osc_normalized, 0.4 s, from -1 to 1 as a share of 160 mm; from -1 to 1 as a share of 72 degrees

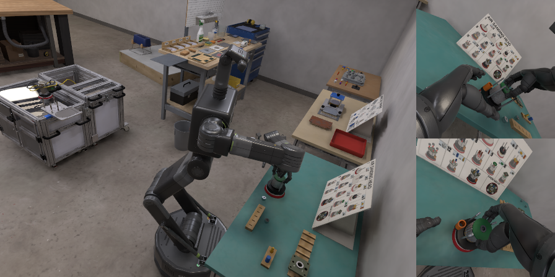R 391 13 926, 0 0 -100, 84 -54 0, 52, tips 15 13 124, 24 80 125, 7 79 125, -10 43 56, -22 41 51. L 362 112 903, 19 -98 -9, -98 -19 0, 96, tips 15 12 123, 21 -106 124, 4 -106 125, -13 -107 122, -28 -104 102. Base. Camera 105 -1127 1840, -9 82 -56, 97 21 14

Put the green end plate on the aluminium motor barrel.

[-0.001, -0.005, -0.020, 0.000, 0.000, 0.000, 0.23, 0.000, 0.000, 0.000, 0.000, 0.000, 0.000, 0.000, 0.000, 0.000, 0.000, 0.000, 0.000, 0.000, 0.000, 0.000, 0.000, 0.000, 0.000, 0.000, 0.000, 0.000, -1.00, 0.000, 0.000, 0.000, 0.000, 0.000, 0.000, 0.000, 0.000, 0.000, 0.000, 0.000, 0.000, 0.000, 0.000, 0.000, 0.000, 0.000, 0.000]
